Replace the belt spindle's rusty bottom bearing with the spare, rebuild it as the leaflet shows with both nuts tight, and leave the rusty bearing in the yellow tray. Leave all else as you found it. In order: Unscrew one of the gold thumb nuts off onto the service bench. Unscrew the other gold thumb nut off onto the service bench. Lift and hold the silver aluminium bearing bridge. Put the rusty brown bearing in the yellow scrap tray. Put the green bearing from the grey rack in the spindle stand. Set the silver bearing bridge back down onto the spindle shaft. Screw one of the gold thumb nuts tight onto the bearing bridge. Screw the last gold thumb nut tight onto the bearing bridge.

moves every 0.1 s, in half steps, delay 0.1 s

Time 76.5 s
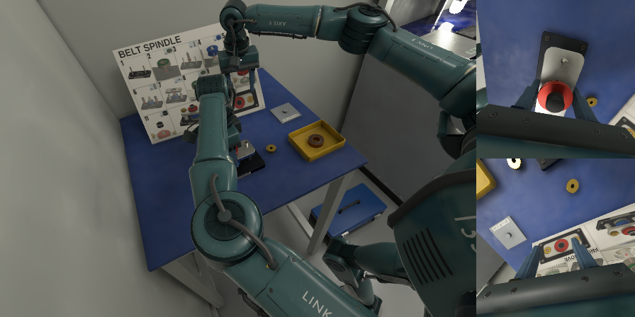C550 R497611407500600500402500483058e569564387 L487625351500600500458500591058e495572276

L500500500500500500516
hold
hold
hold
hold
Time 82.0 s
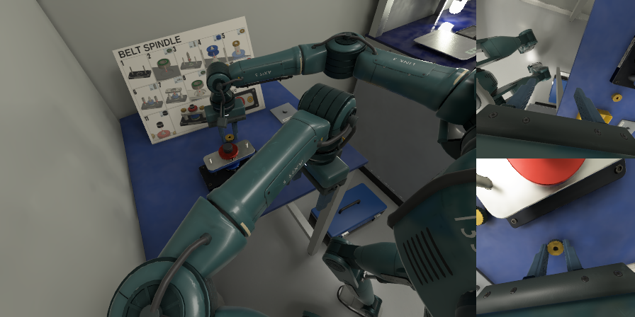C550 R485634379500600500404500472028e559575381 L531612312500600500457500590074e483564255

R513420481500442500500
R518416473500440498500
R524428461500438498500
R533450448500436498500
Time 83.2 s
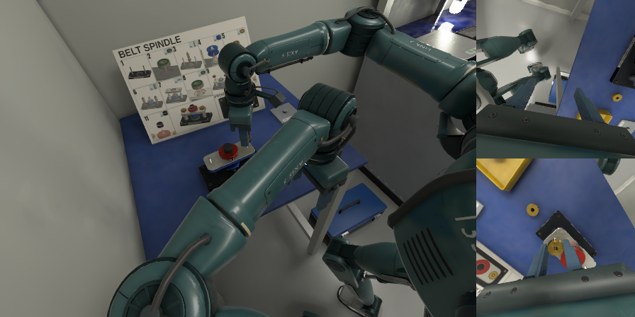C550 R499615358500600500492500400028e567565386 L531612312500600500457500590074e483564255

hold
hold
hold
R500504500
R500508502
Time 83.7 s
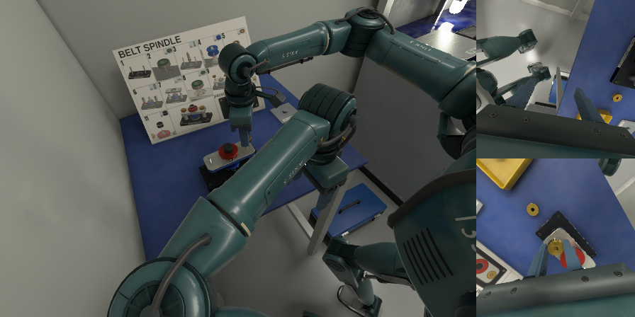C550 R499615358500600500493500400028e568565386 L531612312500600500457500590074e483564255

R500508502
R500508500
R500508500
R500508500
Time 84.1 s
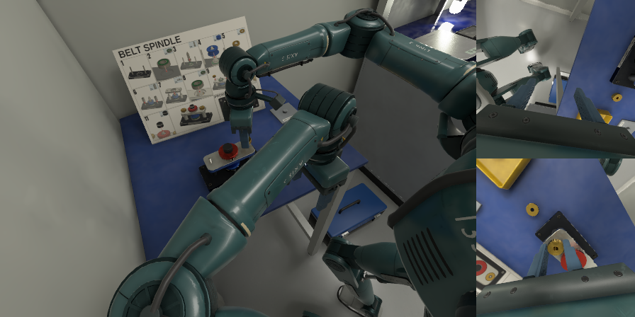C550 R499617358500600500493500400028e568566386 L531612312500600500457500590074e483564255

R500508500
R500508500
R500508500
R500508500
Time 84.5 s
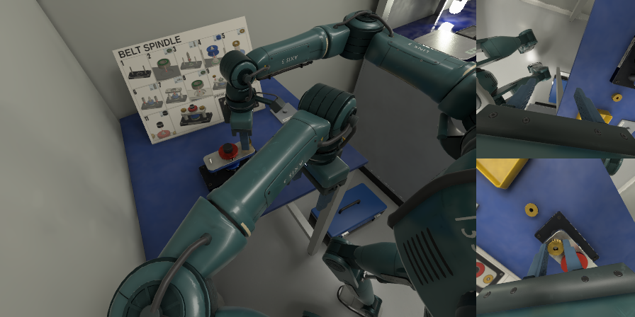C550 R499619358500600500493500400029e568567387 L531612312500600500457500590074e483564255

hold
hold
R500506500500548500500
R500506500500598500500
R500506500500614498500
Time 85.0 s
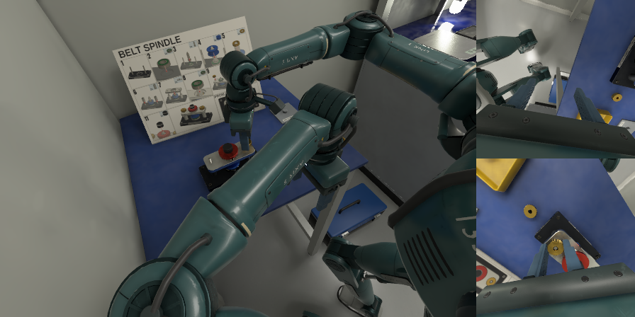C550 R499619358500600500479500402028e568567387 L531612312500600500457500590074e483564255

R500506500498614498500
R500504500498616500500e504488500
R500504500498616500500
R500504500498614500500
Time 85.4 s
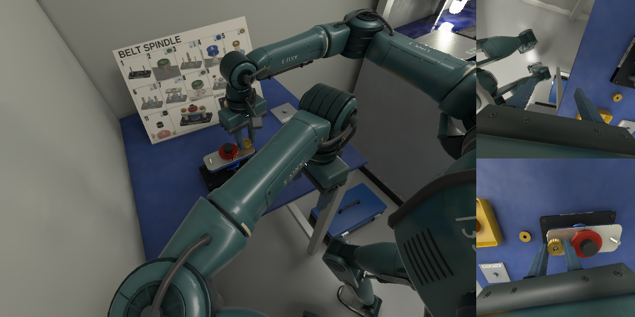C550 R499619358500600500411500454028e568565386 L531612312500600500457500590074e483564255

R500504500498614500500
R500504500498616500500
R500502500498616500500
R500502500500614500500
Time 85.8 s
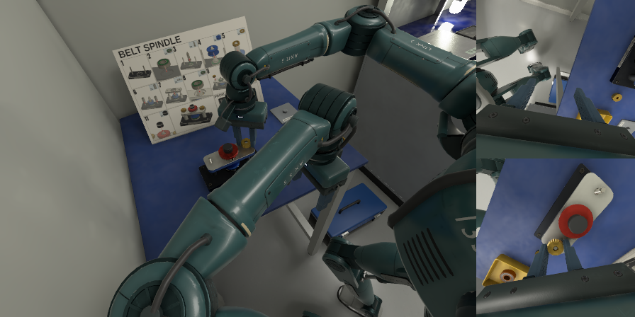C550 R499619358500600500407500538028e568564386 L531612312500600500457500590074e483564255

R500502500500606500500
R498502500500566500500
R498502500500522500500
hold
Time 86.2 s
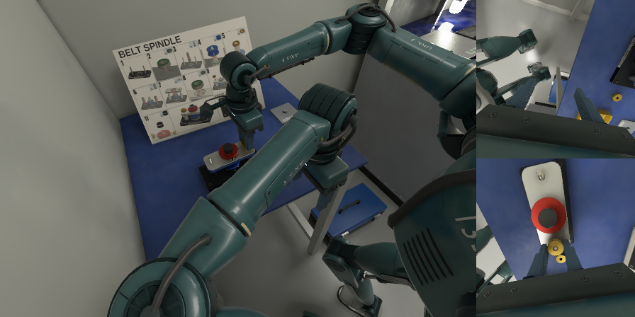C550 R499619358500600501455500589028e568563386 L531612312500600500457500590074e483564255

hold
R508502504500500500510
R511502509500500500503
R501502510
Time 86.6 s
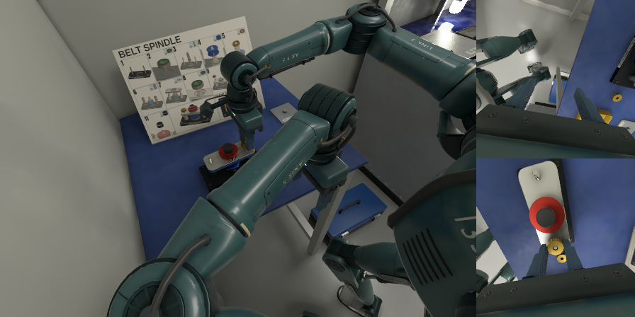C550 R500619359500600501457500590038e569563387 L531612312500600500457500590074e483564255

R482500503
R471500486
R469500476500500502500e473492478
R499500486
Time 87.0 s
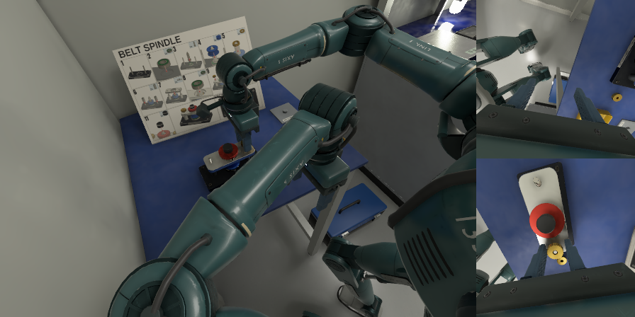C550 R495619356500600500457500590031e565563384 L531612312500600500457500590074e483564255

R532500498
R543498517
R537498522
R503500514
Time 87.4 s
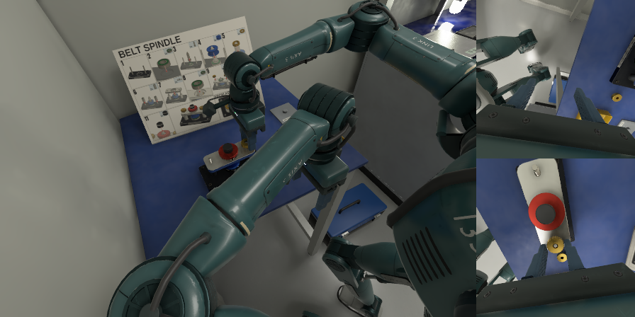C550 R501619359499600501457499590031e569562387 L531612312500600500457500590074e482564255

R468500502
R455500483
R461500478
R497500486
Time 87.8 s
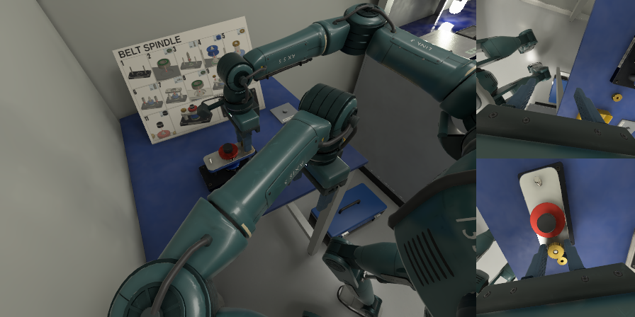C550 R496619357500600500456500590032e567563385 L531612311500600500457500590074e483564255

R534500498
R545500517
R537500522
R501498514
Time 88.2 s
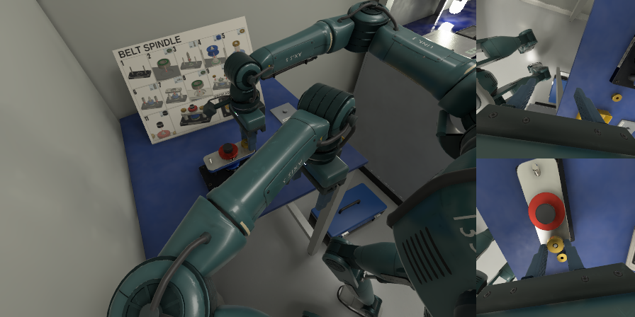C550 R501619359499600501457499590032e570563387 L531612312500600500457500590074e482564255

R468500502
R455500483
R463500480
R497500488
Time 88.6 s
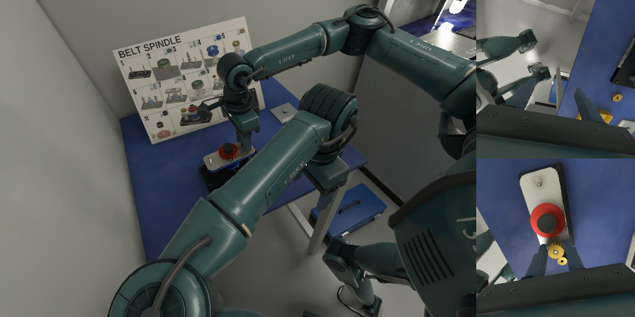C550 R496619357500600500456500590032e566563385 L531612311500600500457500590074e483564255

R532502498
R543500517
R537500522
R503500514
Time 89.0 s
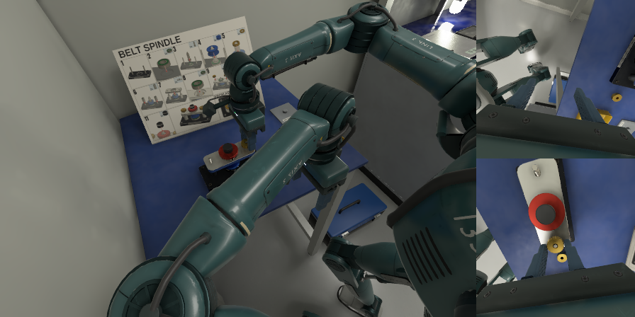C550 R501619359499600500457499590032e569563387 L531612312500600500457500590074e482564255

R468500502
R455502483
R461500480
R497500488
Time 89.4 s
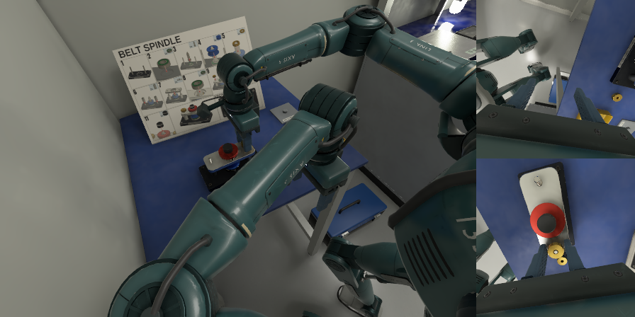C550 R496619357500600500456500590032e566563385 L531612311500600500457500590074e483564255

R534502498e527490518
R543500517
R537500522
R501500514
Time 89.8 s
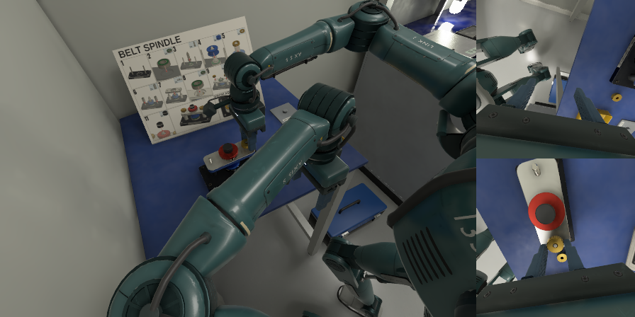C550 R501620359499600501457499590032e569562387 L531612312500600500457500590074e482564255

R468500502
R459500485
R467500482
R492500494
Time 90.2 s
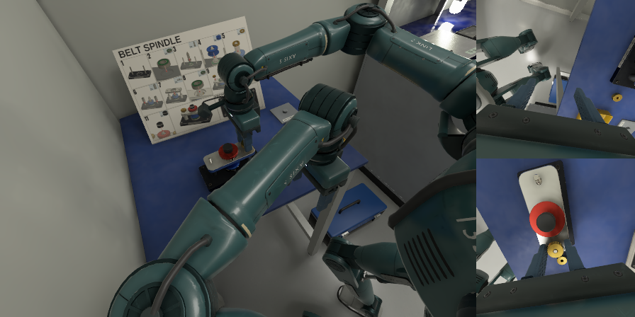C550 R497620357501600500456500590032e567563385 L531612311500600500457500590074e483564255

R518500507
R519500509
hold
hold
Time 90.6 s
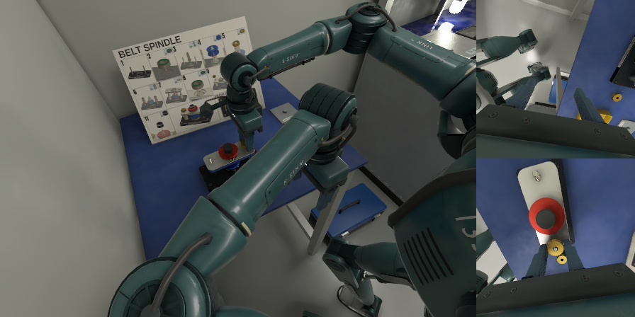C550 R499620358500600500457500590031e568563386 L531612312500600500457500590074e483564255

hold
R508500504
R514500507
R501498508
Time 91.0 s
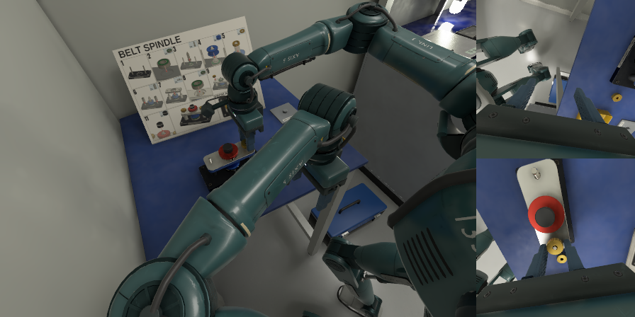C550 R500620358500600500457500590031e569563387 L531612312500600500457500590074e483564255

R482498503
R469500490
R467500480
R497500486
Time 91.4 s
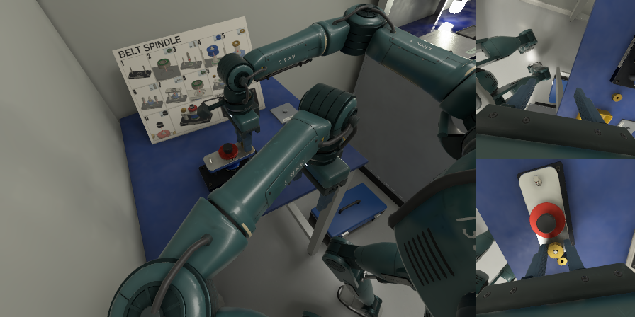C550 R496620357500600500457500590032e567563385 L531612312500600500457500590074e483564255

R532500498
R545500517
R537500522
R503500514
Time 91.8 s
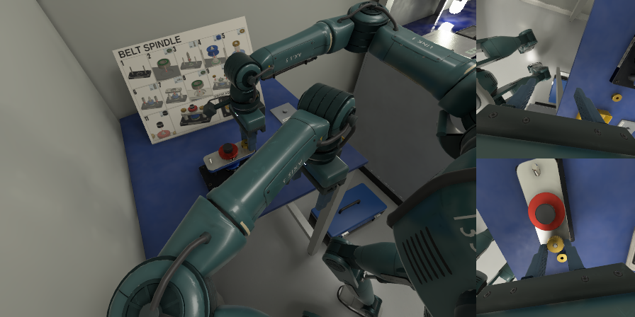C550 R501620359499600501457499590032e570563387 L531612312500600500457500590074e482564255

R468500502
R455502483
R461500478
R497500486
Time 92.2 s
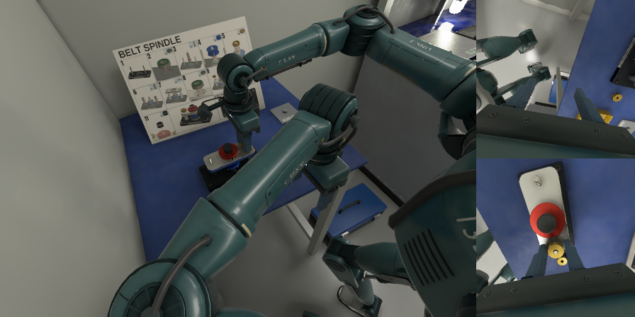C550 R496620357500600500456500590032e567563385 L531612311500600500457500590074e483564255

R532502498500500500500
R545500517
R539500522
R503500514
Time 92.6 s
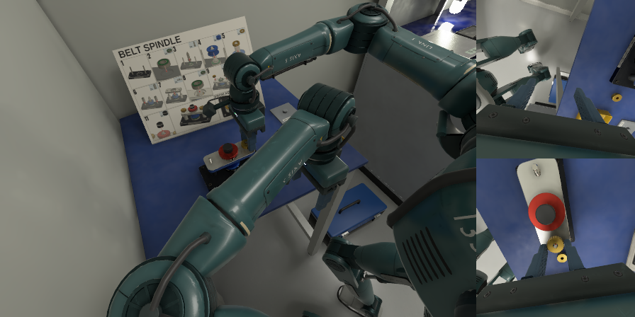C550 R501620359500600500457500590032e569563387 L531612312500600500457500590074e482564255

R468500502
R455502483e462494472
R461502478
R497500486
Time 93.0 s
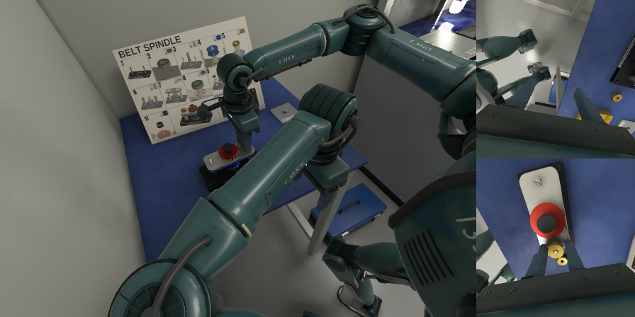C550 R496620357501600500456501590032e566563385 L531612311500600500457500590074e483564255

R532500500
R545498517
R539498522
R503500514
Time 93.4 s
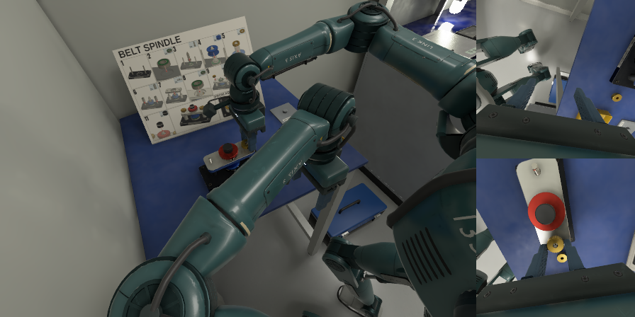C550 R501620359500600500457500590032e569563387 L531612312500600500457500590074e482564255

R466500502
R455502483
R461500478
R495500486
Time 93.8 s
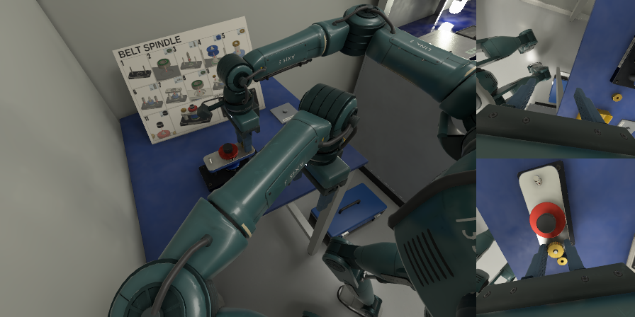C550 R496620357501600500456501590032e566563385 L531612311500600500457500590074e483564255

R530500498
R543500517
R537500520
R510500507
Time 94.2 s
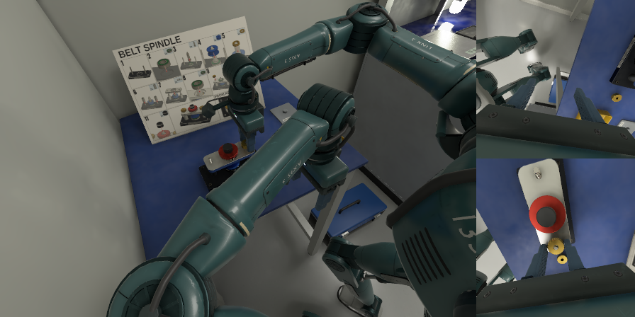C550 R501620358499600500456499590032e569563387 L531612312500600500457500590074e482564255

R482500493
R481502491
R492500498
hold
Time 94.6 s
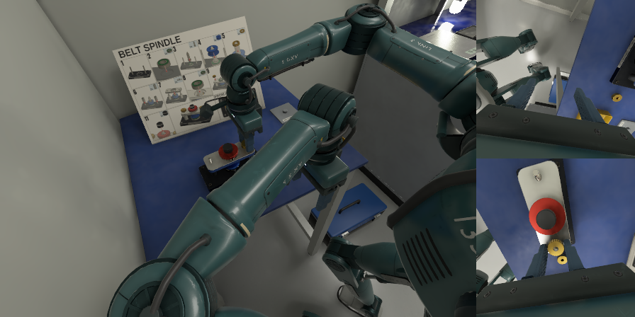C550 R499620358500600500457500590031e568563386 L531612312500600500457500590074e483564255

hold
R500500500500500500469
hold
hold
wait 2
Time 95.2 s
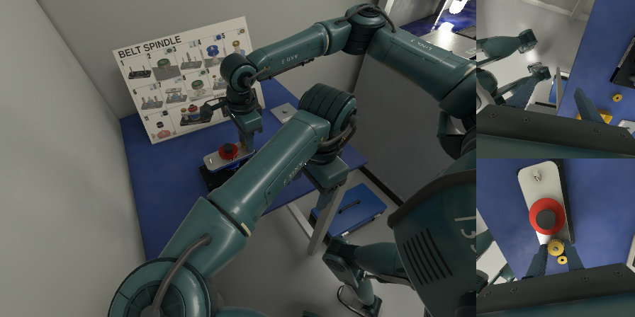C550 R499620358500600500457500590029e568563386 L531612312500600500457500590074e483564255

hold
R500500500500506500500
R500500500500536500500
R500500500500564500500
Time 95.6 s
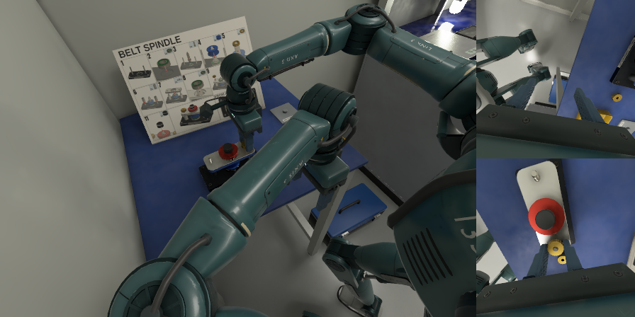C550 R499620358500600500461500592029e568563386 L531612312500600500457500590074e483564255

R500500500500478500500
hold
hold
hold
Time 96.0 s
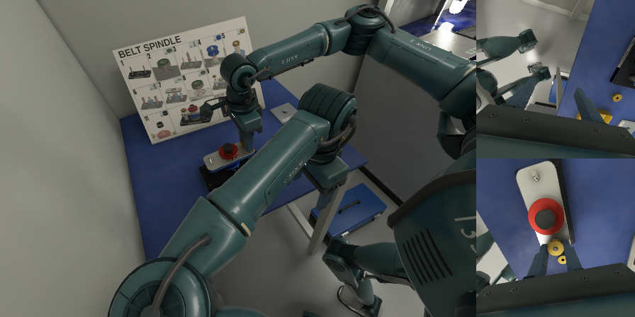C550 R499620358500600500458500591028e568564386 L531612312500600500457500590074e483564255

hold
R500500500500526500500
R500500500500554500500
R500500500500566500500
R500500500500566500500
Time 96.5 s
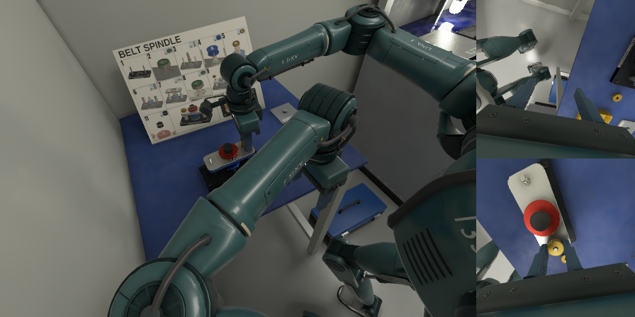C550 R499620358500600500477500597028e568563386 L531612312500600500457500590074e483564255

R500500500498566500500
R500500500498562500500e500490498
R500500500500538500500
hold
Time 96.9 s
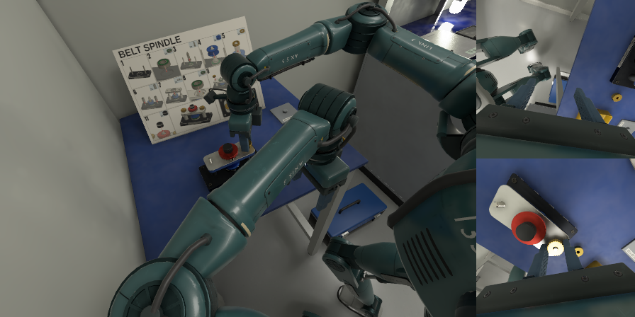C550 R499620358500600500524500597029e568562386 L531612312500600500457500590074e483564255

hold
R500500500500504500510
R500500500500504500505
R502500500
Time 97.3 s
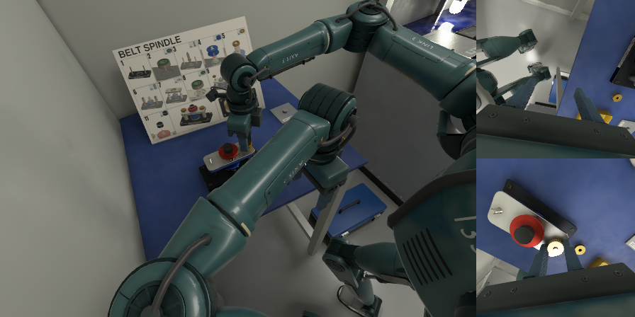C550 R499620358500600500529500596029e568562386 L531612312500600500457500590074e483564255

hold
hold
hold
hold
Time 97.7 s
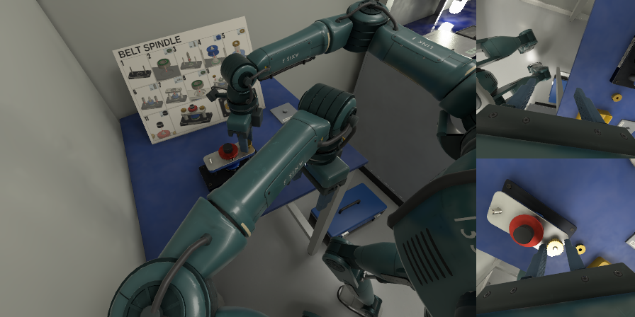C550 R499620358500600500530500595034e568562386 L531612312500600500457500590074e483564255

hold
R500492500
R500482502500496500500
R508472504500484500500
R517468509500466500500
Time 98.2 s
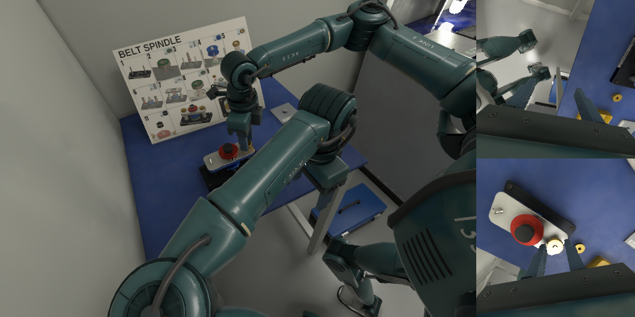C550 R499618358500600500529500596034e568561386 L531612312500600500457500590074e483564255

R535474516500438500500
R547488521500414500500
R551506525500402500500
R547524523500394500500
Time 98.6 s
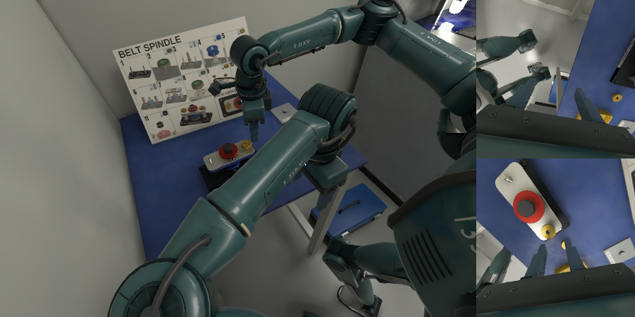C550 R506613361500600500485500599034e575560390 L531612312500600500457500590074e483564255

R535542516502392500500e533524520
R525554512502394500500e521524513
R517558509500406500500e517526511
R514554507500422500500
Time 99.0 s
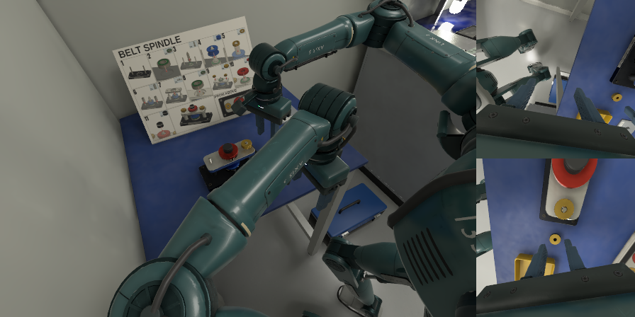C550 R514621365500600500418500557034e583565395 L531612312500600500457500590074e483564255

R510540505500450500500
R504524502500476500500
R500510500500490500500
hold
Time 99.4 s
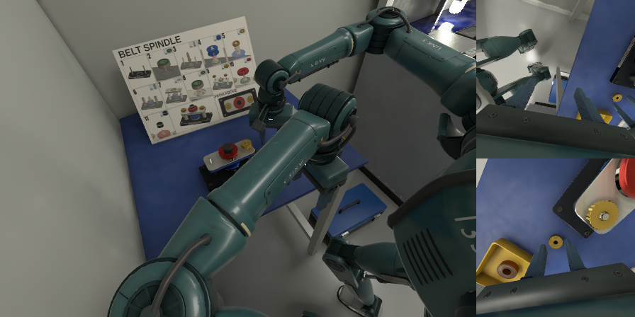C550 R516630366500600500402500520034e585570396 L531612312500600500457500590074e483564255

R500500500
hold
R500500500500500500512
R500506500
R500512500
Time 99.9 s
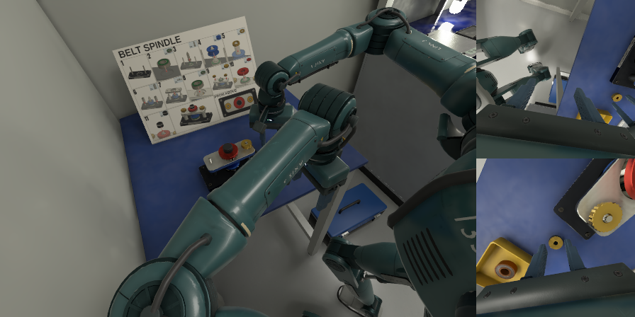C550 R516631366500600500402500518035e585570396 L531612312500600500457500590074e483564255

R500520502
R500526502
R500522500
R500516500
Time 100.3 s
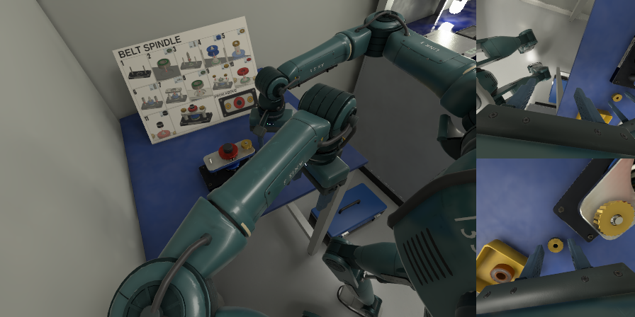C550 R516635366500600500402500518046e585572396 L531612312500600500457500590074e483564255

hold
hold
hold
R502500500500502500460
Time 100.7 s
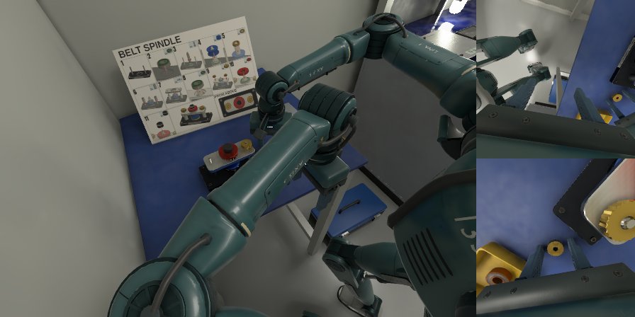C550 R516637366500600500402500518046e585573396 L531612312500600500457500590074e483564255

R500500500500500500460
R500500500500500500460
hold
hold
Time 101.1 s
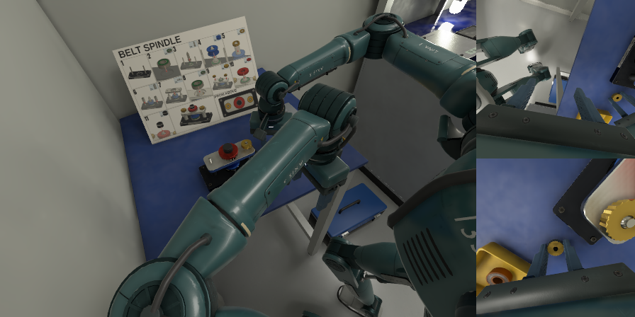C550 R517637366500600500402500519029e585573396 L531612312500600500457500590074e483564255

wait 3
R500490500500492500500
R498476498500480500500
R492452496502466500500
R484430493502454500500
